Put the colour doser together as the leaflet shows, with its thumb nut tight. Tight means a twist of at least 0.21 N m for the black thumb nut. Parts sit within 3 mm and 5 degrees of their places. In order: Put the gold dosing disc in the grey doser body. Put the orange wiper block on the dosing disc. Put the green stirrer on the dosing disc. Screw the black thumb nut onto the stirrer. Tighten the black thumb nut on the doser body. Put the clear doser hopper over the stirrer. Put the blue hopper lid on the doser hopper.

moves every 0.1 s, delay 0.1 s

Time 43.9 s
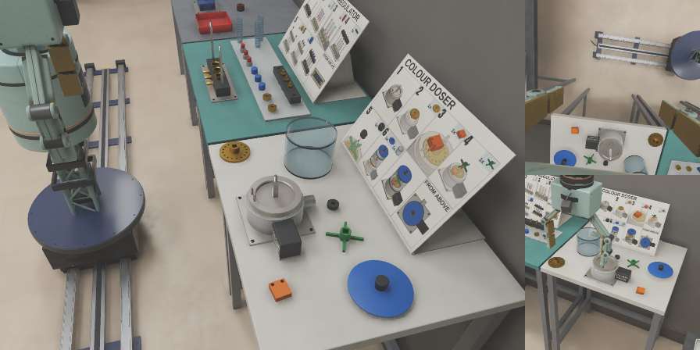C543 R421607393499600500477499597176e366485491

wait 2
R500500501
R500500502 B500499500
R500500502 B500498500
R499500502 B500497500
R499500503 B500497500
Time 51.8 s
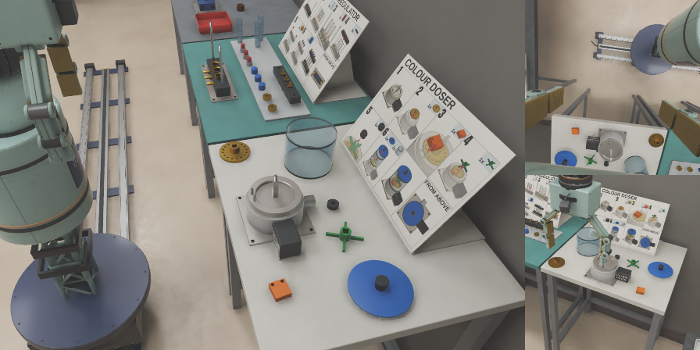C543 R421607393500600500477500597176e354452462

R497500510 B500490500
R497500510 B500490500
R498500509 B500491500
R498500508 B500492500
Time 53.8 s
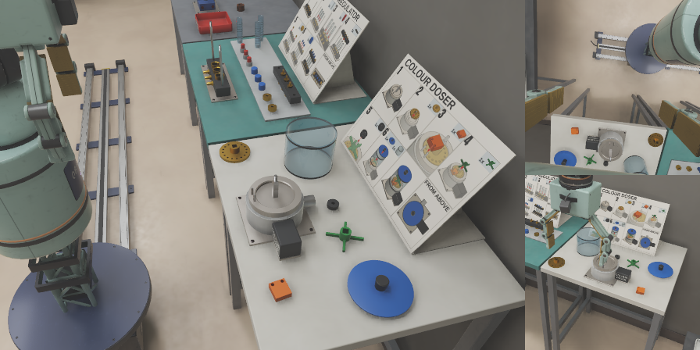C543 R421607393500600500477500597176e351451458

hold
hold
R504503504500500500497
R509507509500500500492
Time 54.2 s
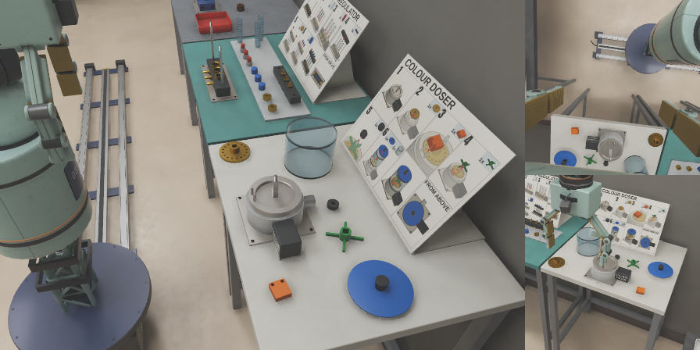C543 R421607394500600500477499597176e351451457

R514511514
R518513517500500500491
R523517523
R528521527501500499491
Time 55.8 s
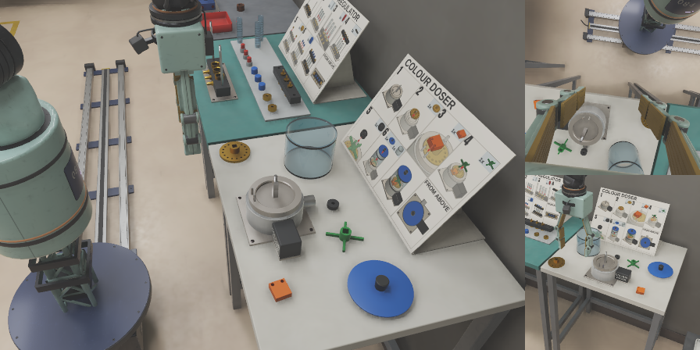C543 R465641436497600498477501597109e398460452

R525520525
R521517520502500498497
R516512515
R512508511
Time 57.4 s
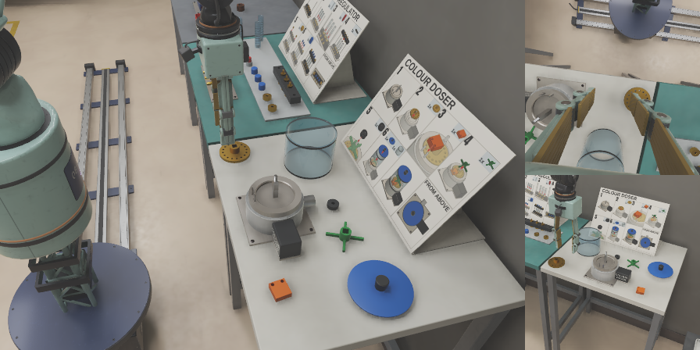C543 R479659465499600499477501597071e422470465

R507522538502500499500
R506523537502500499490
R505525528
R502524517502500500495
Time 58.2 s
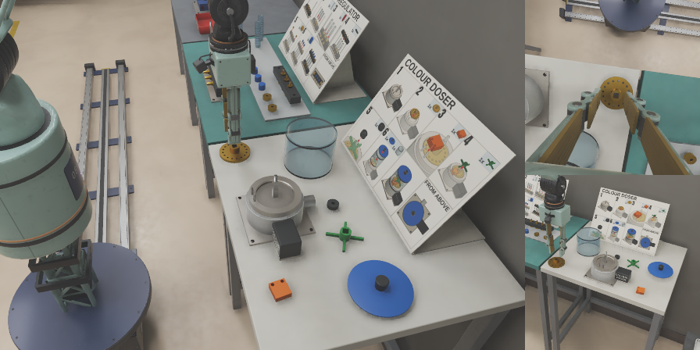C543 R481676482499600500477500597048e437481476

hold
hold
R501502501
R501506502
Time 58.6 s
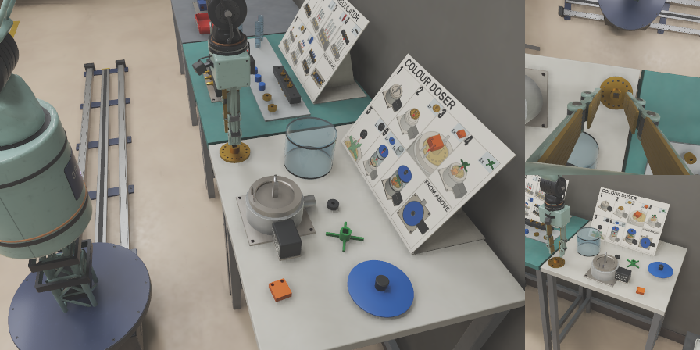C543 R481676482499600500477500597048e438481476

R502510504500501500500
R502513504500502500500
R502517504500502500500
R502520504500502500500
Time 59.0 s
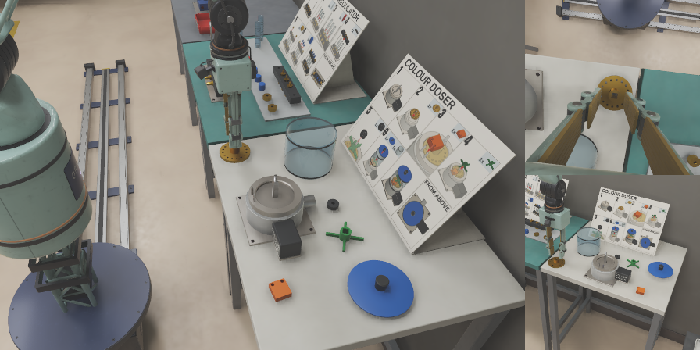C543 R482681483499600500479500598048e443485477

R501520503
R500516501
R500512499
R500508500
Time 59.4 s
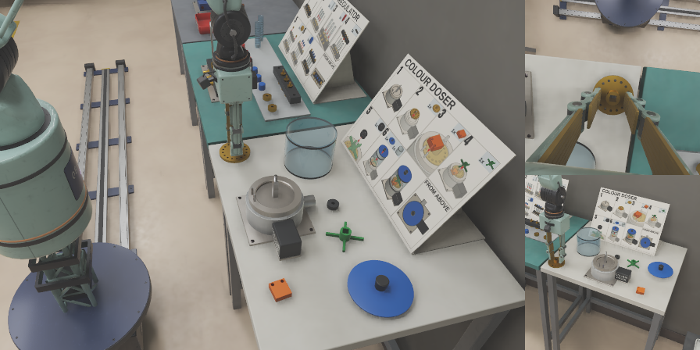C543 R482688484499600500480500598048e449490479

hold
R500501500
hold
hold
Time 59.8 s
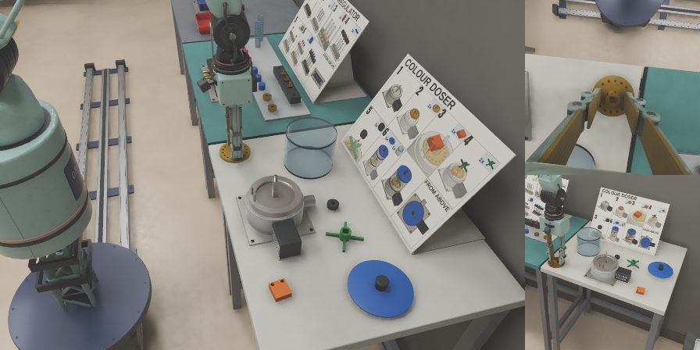C543 R482689484499600500480500598048e450491479

R500500500500500500460
R500500500500500500460
R500500500500500500460
R500500500500500500460
R500500500500500500468
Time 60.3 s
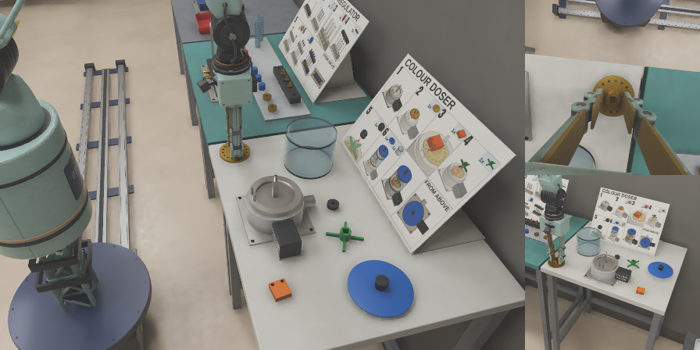C543 R482689484499600500480500598027e450491479

hold
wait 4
R500493500
R500486499
R501475499
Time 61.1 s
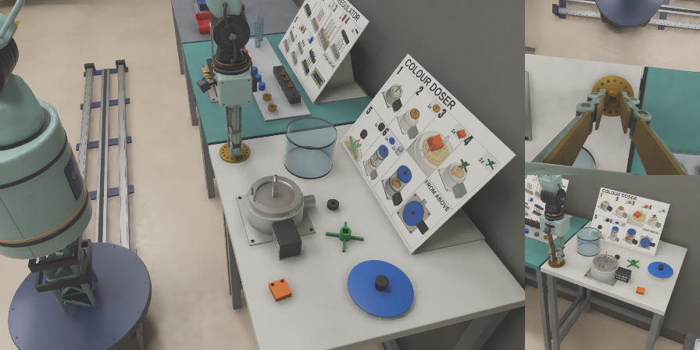C543 R482688484499600500480500598027e448489479

R502467498
R503459493
R506457487
R510460478500499500500
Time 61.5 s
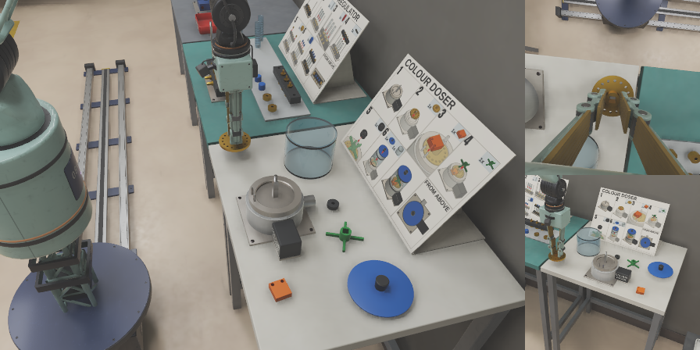C543 R483674482499600500480500598027e435479475

R515466469500498500500
R518474462500497500500
R519479459500497500500
R519482458499497499500
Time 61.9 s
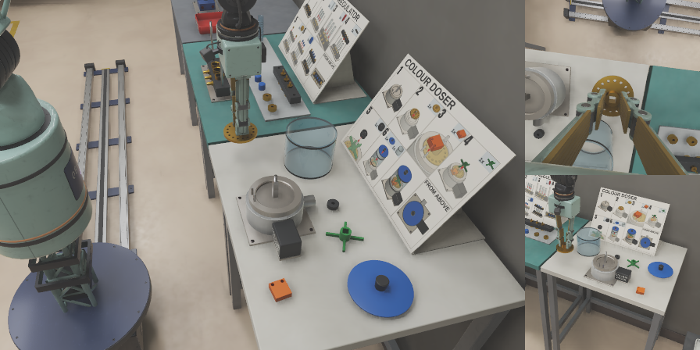C543 R489661469499600502477498597027e428474464

R518482459498497499500
R516484463
R513486469498498499500
R510490476
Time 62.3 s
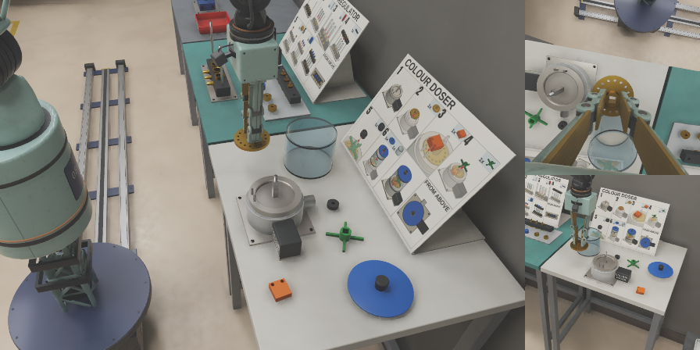C543 R497654453499600502473498596027e427474456

R507493484
R505496492498500500500
R502498497
hold
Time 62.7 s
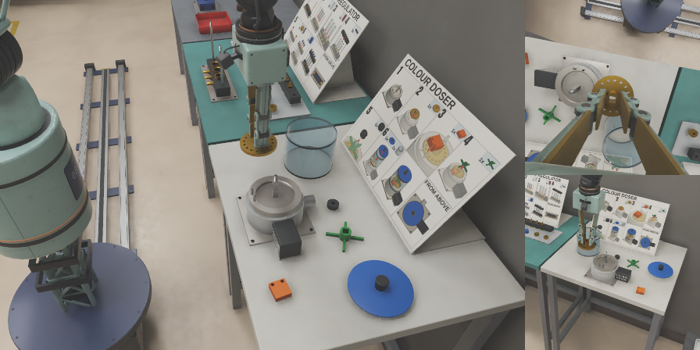C543 R499652447499600501472499596027e427474454

hold
R501499497
R503499492
R505499486
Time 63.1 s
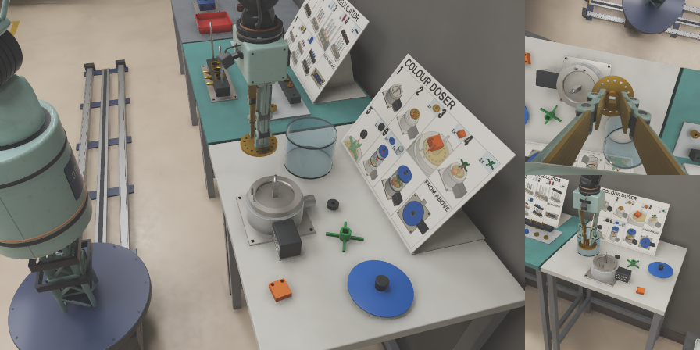C543 R500652446499600500472500596027e427474454

R508499482500501500500
R510499478500502500500
R512500474
R512500472499502499500
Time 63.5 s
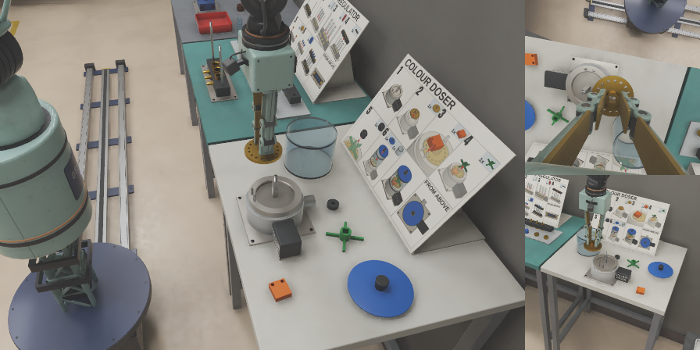C543 R503652438499600501474499596027e430476448

R513501472499502499500
R510503476499502499500
R508506481
R503508488
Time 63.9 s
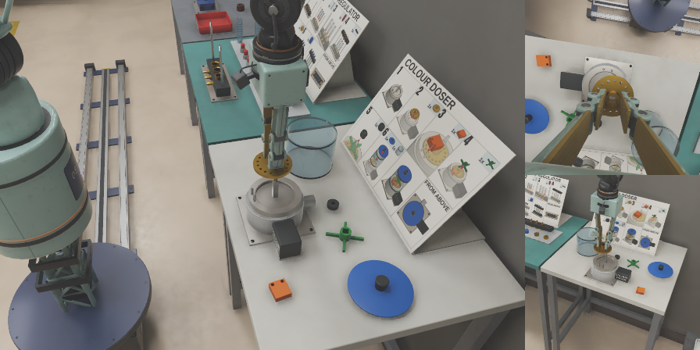C543 R508653427499600501476498597027e433479443

R501507494
R500504498
R500500500
hold
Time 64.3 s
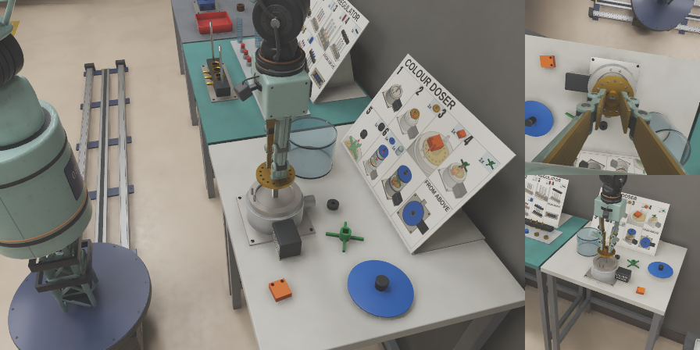C543 R509656425500600500476499597027e435480442

hold
R500499500
R500501500
R500502500
R500503500
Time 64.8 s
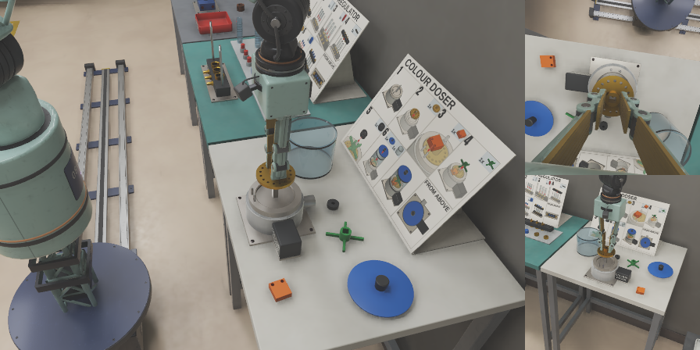C543 R509657425500600500476500597027e435480442

R500503500
R500505500
R500505500500501500500
R500504500
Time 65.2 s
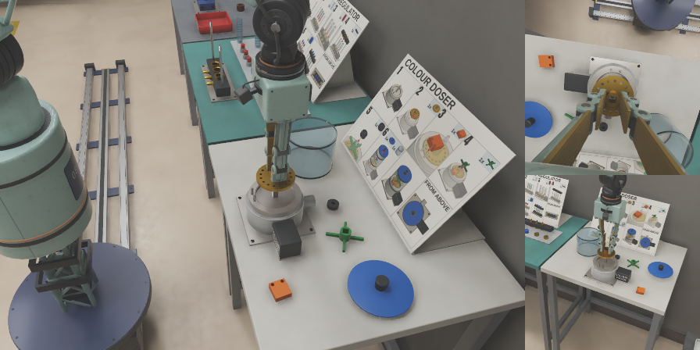C543 R509659425500600500476499597027e437481441

R500502500
hold
R500500500
hold
